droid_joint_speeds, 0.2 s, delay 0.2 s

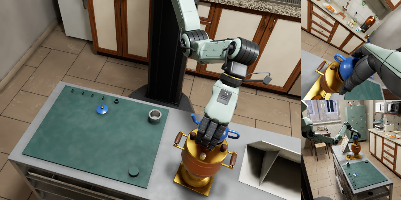R joints -35 55 75 -26 -102 30, 724 366 350, -1 -3 -100, 99 -12 -1, 115, tips 19 -13 147, 27 125 149, 5 126 150, -17 127 146. Torso joints 691. Base. Camera 1274 299 1093, -61 -18 -77, -33 94 4

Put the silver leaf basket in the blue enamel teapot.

[0.01, 0.15, -0.02, -0.01, -0.12, -0.06, 0.00, 0.000, 0.000, 0.000, 0.000, 0.000, 0.000, 0.000, 0.000, 0.000, 0.000, 0.000, 0.000, 0.000, 0.000, 0.000, 0.00]
